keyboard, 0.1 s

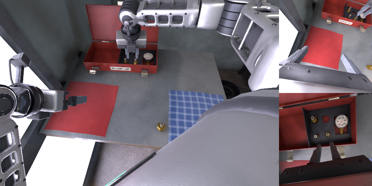R -32 401 488, -2 97 24, 100 1 3, 28. L -230 349 227, 5 82 57, 100 0 -8, 110. Base. Head -33 55. Camera 502, 0 82 57, 100 0 0

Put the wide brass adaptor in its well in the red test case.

R> d4 s14 e3
